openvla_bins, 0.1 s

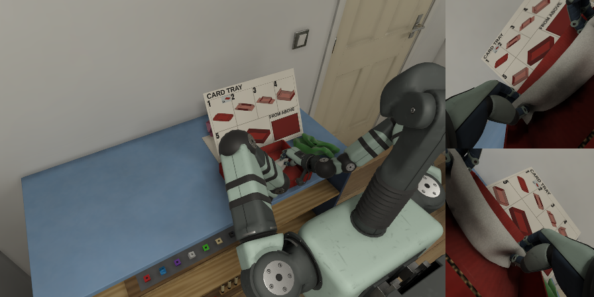R 248 54 1183, -25 36 90, -49 -85 20, 2, tips 14 36 103, 18 51 106, 4 50 105, -11 44 102. L 73 109 1108, -17 33 93, 33 91 -27, 2, tips 13 -36 102, 16 -51 105, 3 -50 104, -10 -47 103. Base. Camera 911, 0 -71 -71

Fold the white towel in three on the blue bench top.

127 126 130 128 128 128 0 128 128 128 128 128 128 128 128 128 128 128 128 126 127 131 128 128 128 2 128 128 128 128 128 128 128 128 128 128 128 128 128 128 128
